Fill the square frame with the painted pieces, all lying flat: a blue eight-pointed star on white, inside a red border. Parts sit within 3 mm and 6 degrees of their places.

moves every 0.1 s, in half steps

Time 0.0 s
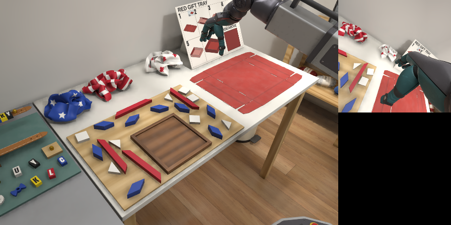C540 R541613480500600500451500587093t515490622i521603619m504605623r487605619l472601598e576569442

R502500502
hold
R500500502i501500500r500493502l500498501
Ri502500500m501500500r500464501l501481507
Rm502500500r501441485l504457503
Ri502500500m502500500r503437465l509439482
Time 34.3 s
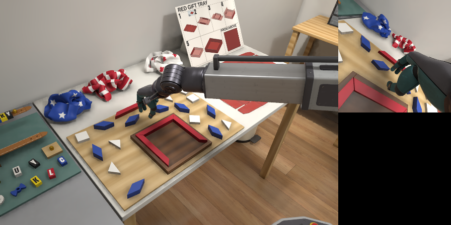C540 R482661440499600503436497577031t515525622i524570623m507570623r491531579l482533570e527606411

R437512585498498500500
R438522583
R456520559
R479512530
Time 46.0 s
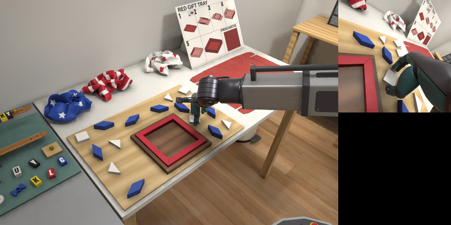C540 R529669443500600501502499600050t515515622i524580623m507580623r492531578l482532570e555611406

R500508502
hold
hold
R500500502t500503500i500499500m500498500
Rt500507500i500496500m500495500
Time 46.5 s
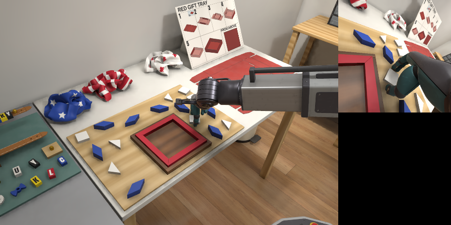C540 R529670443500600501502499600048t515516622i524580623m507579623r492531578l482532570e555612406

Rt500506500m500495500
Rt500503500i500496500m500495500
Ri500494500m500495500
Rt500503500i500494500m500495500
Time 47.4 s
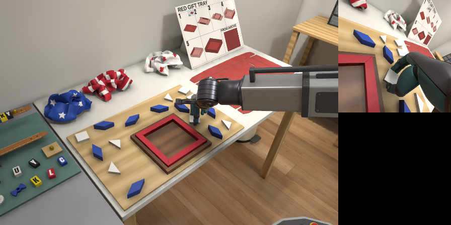C540 R529670443500600501502499600036t515521622i524572623m507572623r492531577l482532570e555612406

R502498502t501513497r500499496
R502490502t501514497i499492499m499492498r500499496l502500496
R500478502r500499496l501499496
R500468502r500499496
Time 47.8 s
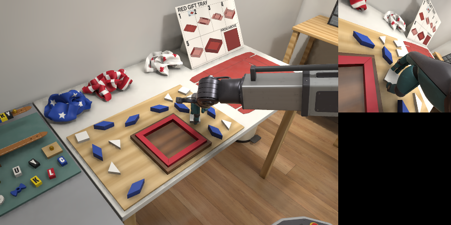C540 R529668443500600501502499600035t515521622i523571623m506571623r492530573l484531564e555610406

R500464500500498500500r500499496l501499496
R495470488500488500500r500499496
R489478473500476500500
R478480448500456500500r500499496l500500498
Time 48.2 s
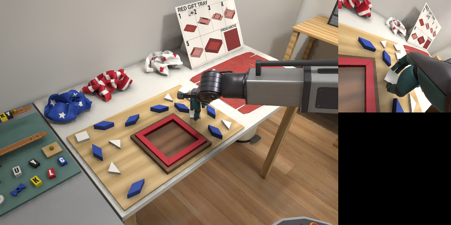C540 R528661439500600502493498600035t515521622i523571623m506571623r492529569l484530560e556605403

R470478423500436500500
R462492405500424500500t500514497r500500496
R462510405500422500500l500501499
R473514432500444502500
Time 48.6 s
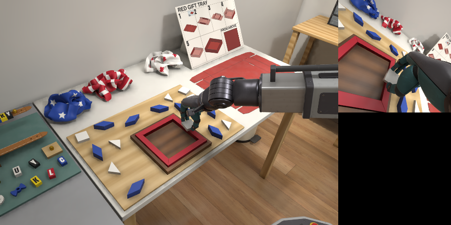C540 R521660421500600502446498584035t514521622i523571623m506571623r492528566l483530558e562604392

R486510467498470502500r499500497l500501499
R495506490
R500502500498496500500
hold
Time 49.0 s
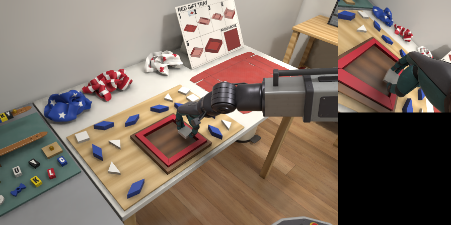C540 R519661416499600502435498576035t514521622i523571623m506571623r492528564l483531556e563605391

hold
hold
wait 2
R498500502
hold
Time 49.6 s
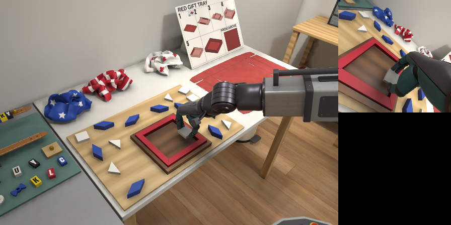C540 R519661416499600502435498576035t514521622i523571623m506571623r492528564l483531556e563605391

hold
hold
R498508504496502500500
R498516504
R498520504
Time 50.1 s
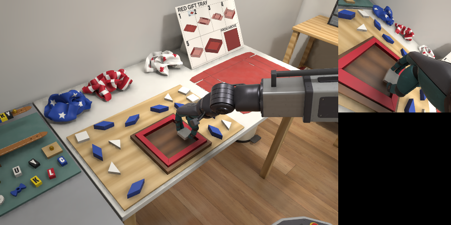C540 R518664417499600500435499576035t514521622i523571623m506571623r492528564l483531556e563606392

R500520504498500500500
R503518506
R507514505t501510498i500494499m500495499
R505510506t500504500i500498500m500498500r500500499
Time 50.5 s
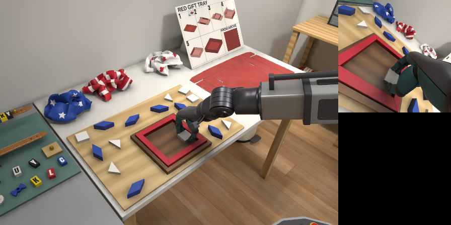C540 R519667417499600499435500576035t514521622i524571623m506571623r492528564l483531556e563609392

R503506506t500499500i500501500m500501500r500500499
R504502504498500498500r499500500
R504498502495498494500t500499500i500501500m500501500r499500500
R502496504487498487500i500501500m500501500r500500499
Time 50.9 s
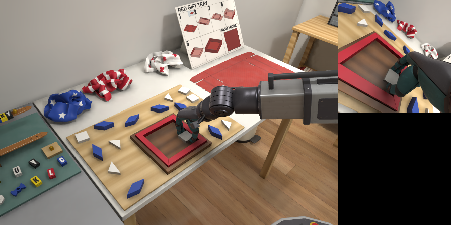C540 R519668417502600497435504576039t514519622i524572623m506573623r491528565l483531556e563609393

R499494506480500482500t500497500i500503500m500503500r501500500
R497492506476500478500t501496500i500507500m500505500r500500503l500499504
R497492506476500480500t501498500i500505500r500501507l500500505
R502494500485500488500r500501505l500501510
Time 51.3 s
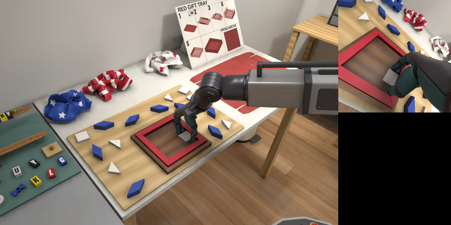C540 R519666418516597481437525574047t514516623i524578623m506577623r492529569l482531560e555605401

R511496491493500495500r499503506l500500507
R516498484t500501500r499502505l500500506
R518500484r499502504l500500505
R515500486r500501503
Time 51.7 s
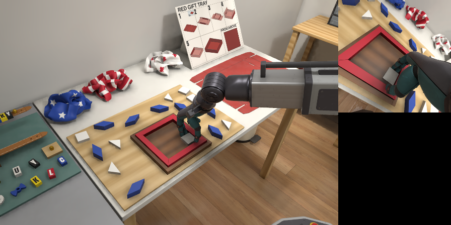C540 R523666414517596480437526573046t515517623i524578623m506578623r491531576l482531568e557604399

R513500489r500500502
R509500493l500501502
R506500497r500500501
R504500500
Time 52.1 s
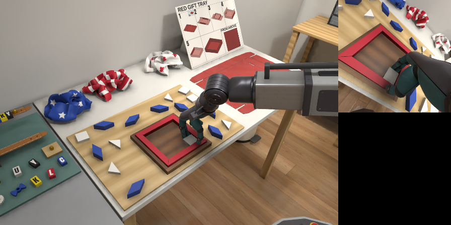C540 R524666412517596480437526573047t515517623i524578623m506578623r491532578l482531570e559604397

Rl500501501
R498500504
R497500506i500499499
hold
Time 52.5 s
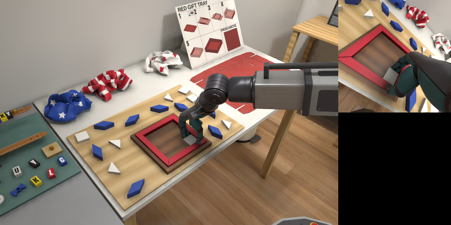C540 R524666413517596480437526573046t515517623i524578623m506578623r491532578l481532570e559604398

hold
hold
R499492506i500500501
R497486506
R497482506
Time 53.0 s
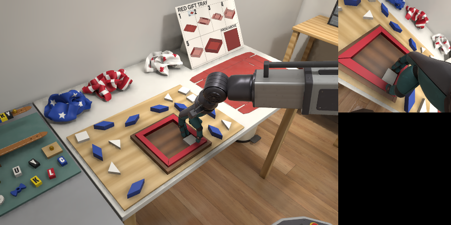C540 R524665413517596480437526573046t515517623i524578623m506578623r491532578l481532570e558603398

R501480506500502500500t500499500i500502500m500502500
R504484516502510502500t500498500
R506488534502522502500
R508486561506542503500
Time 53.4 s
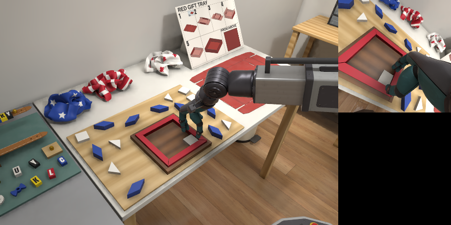C540 R523662415515597480441525577049t515516623i524580623m506580623r491532578l481532570e558600400

R511484587509562505500
R513486601513574505500
R513490609514578503500
R512496611516580500500
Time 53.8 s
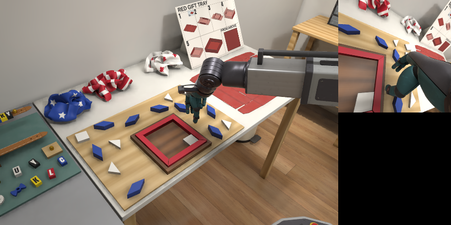C540 R525659433503598482480518596050t515515622i524580623m506580623r491532578l481532570e555599409

R512504611516582498500
R512512611516582496500
R512520611515580492500
R512528613513580491500
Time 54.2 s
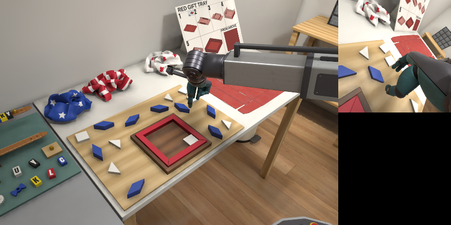C540 R528661460497600494544507589050t515515622i524580623m506580623r491532578l481532570e542603425

R509532608511578491500
R506524576509556493500
R504512540506528495500
R503504514502510498500
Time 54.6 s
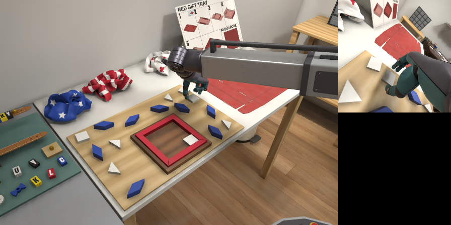C540 R529665476500600500576499565050t515515622i524580623m506580623r491532578l481532570e531610442

hold
R500500502
hold
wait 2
R504502500
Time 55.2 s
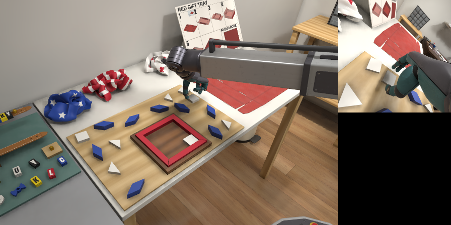C540 R529666476501600501577499564050t515515622i524580623m506580623r491532578l481532570e531610443

R506508499502500500500
R504516500
R502520502
R500518502
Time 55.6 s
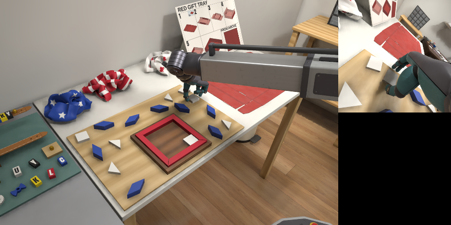C540 R530669476501600502577498564050t515515622i524580623m506580623r491532578l481532570e531613442

R500510502
hold
R502500502t500502500m500498500
Rt500506500i500497500m500494500
hold
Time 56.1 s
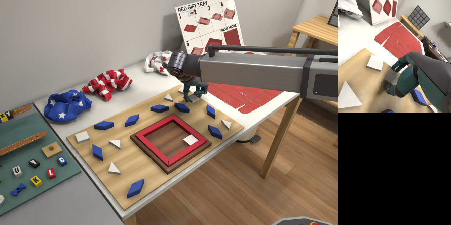C540 R530670476501600501577498564045t515518623i524579623m506577623r491532578l481532570e531614443

Rt500504500m500494500
Ri500496500m500494500
Rt500502500i500494500m500494500
Rt500500499i500493500m500499500
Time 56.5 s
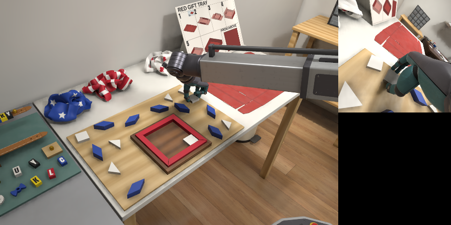C540 R530670476501600501577498564038t515520623i524573623m506571624r491532578l481532570e531614443

Ri500493500
Ri500493500
Rt501507499i500497500m500495499l501500500
Rt501513498i499496499m500493498r500499496l501500498
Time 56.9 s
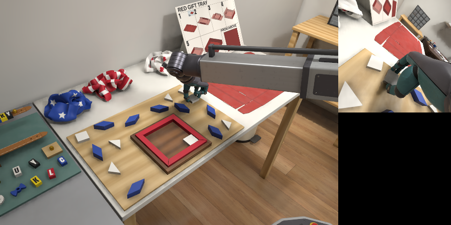C540 R530670476501600501577498564037t514518622i524570624m506570623r491532578l482532570e531614443

R500498500t502517497i499495499m500491498l502499496
R500490502t502515497m500493498r500499496
R502480502i499493499r500499496l502500496
R502472502t501514497r500499496l502500496
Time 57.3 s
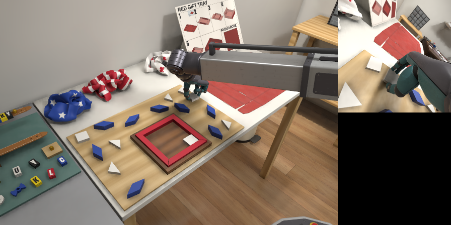C540 R530667476501600502577498564035t515520622i524570623m506570623r491530574l483531565e531612443

R500468498r500499496
R496476484r500499496l501499496
R492482465
R483482431r500499496l500499496
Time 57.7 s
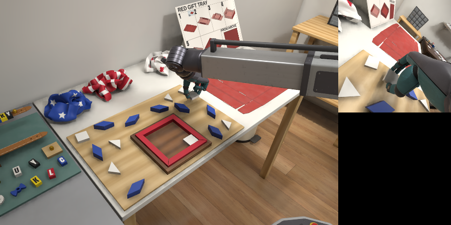C540 R528662471501600502577498564035t515520622i523570623m506570623r492529570l483530561e531608439

R473476400r500499496l500500497
R467476381498498500500
R467480373t500513497r500500496
R466488371498498498500
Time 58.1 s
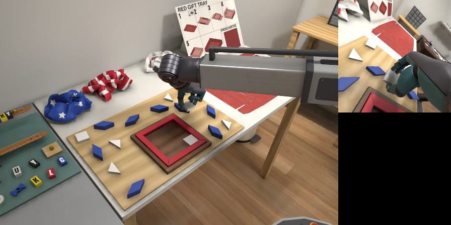C540 R522658445501600502576498565035t515520622i523570623m506570623r492529566l483530558e526603418

R466494371
R466502371498498500500r500500497l501501500
R466510371
R464516371498498500500
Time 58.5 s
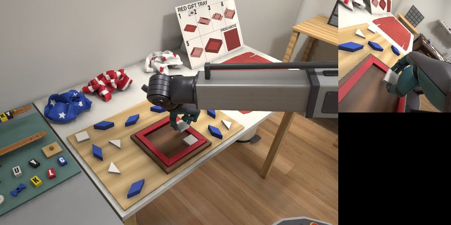C540 R515659417501600502575498566035t515520622i523570623m506570623r492529565l483531557e520603394

R467520375
R477516412
R487510457
R495504486
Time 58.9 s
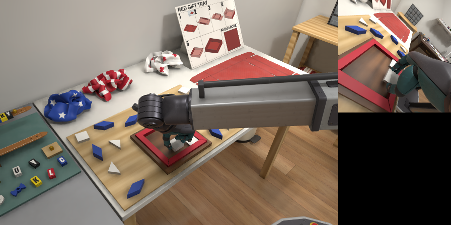C540 R510661402502600502575498566035t515520622i523570623m506570623r492529565l483531556e516606377

hold
hold
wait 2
R500508504
R499516506
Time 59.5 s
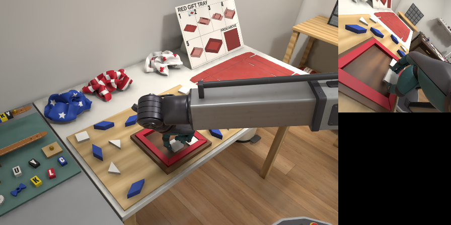C540 R510662401501600501575498566035t515520622i523570623m506570623r492529565l483531556e515607377

R499520506
R500520504
R504518500
R506514497t501510498i500495499m500494498
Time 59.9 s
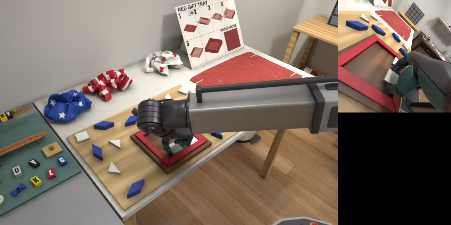C540 R510666402502600501575498566035t515520622i523570623m506570623r492529565l483531556e515610378

R504510498t500503500i500498500m500498500r500500499l500500501
R502506500t500499500i500501500m500501500r500500499l500500499
R500502500496502504500r499500500l501500500
R500498498493502509500i500501500m500501500r499500500l501500500
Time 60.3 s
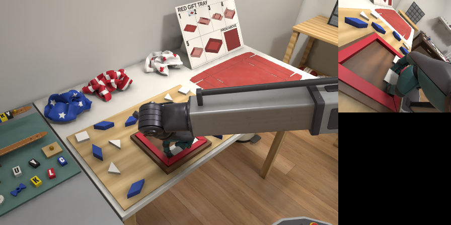C540 R510668401500600500575499566038t515518622i524571623m506572624r492529564l483531556e516611377

R502494502488500515500t500499500i500501500m500501500r500500501l500500501
R505490506482500522500t500497500i500503500m500503500r501500500
R507490507478500524500t500494500i500507500m500507500r500500503l500500502
R507492505478500522500t500496500l500500509
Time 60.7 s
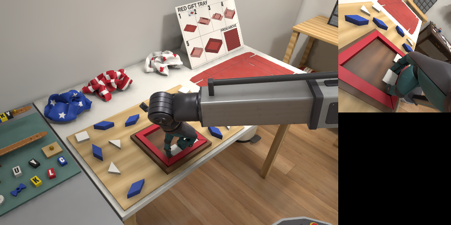C540 R511666401487598489575518564044t515516622i524575623m506575624r492529566l483531557e523606382

R498494498488500515500t500499499m500504499r499502509l500500506
R489498491495500507500t500502499i500501499l499501509
R482500486t500503500r500502506
R482500486m500499500r500501504l500501506
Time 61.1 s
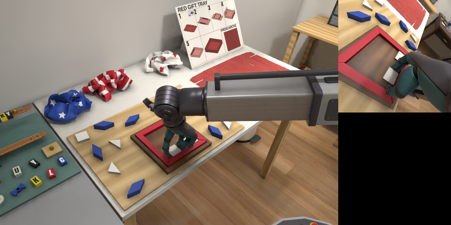C540 R508666399480596483573526563048t515516622i524578623m506579623r492530575l482531566e525605383

R485498488r500501503l500501502
R489500491l500501502
R493500493l500501502
R496500496
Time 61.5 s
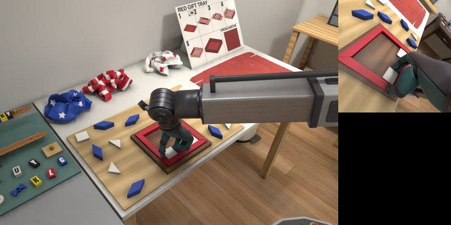C540 R506666396480596483573526563047t514517622i524578623m506578623r492531578l482532569e522605381

hold
Rl500500501
R502500504
R505500506
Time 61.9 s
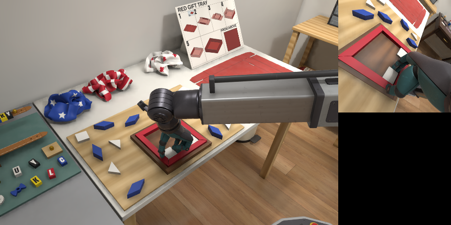C540 R506666396480596483573526563047t514517622i524579623m506578623r492532578l482533570e522605381

hold
R502498504
hold
hold
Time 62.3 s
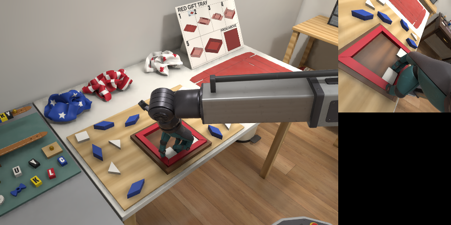C540 R506666396480596483573526563047t514517622i524579623m506578623r492532578l482532570e523605381

R502494504
R505488506
R505482506
R505478506i500499501m500498500
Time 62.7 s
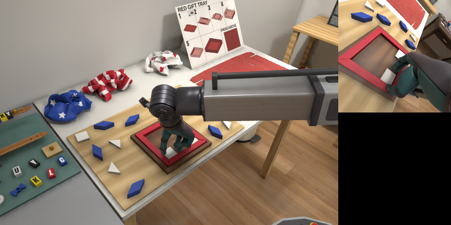C540 R507663397480596483573526563047t514517622i524579623m506578623r492532578l482532570e523603382

R515482512502502498500t501504500i500495501m500495500
R533486527504506496500i500495500m500495500
R562486550505512493500i500494500m500496500
R588482569509516489500t500504500
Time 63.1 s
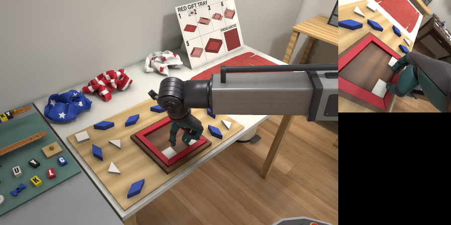C540 R516660404483598487578522559037t515520622i524573623m506572623r492532578l482532570e528600386

R605486581508520485500t500502500i500497500
R611494585508522485500t500507498i500495499m500496499r500499497l501499498
R614506589510522483500t500502500i500500499m500499500r499500500l500500501
R614516589510520483500i500501500
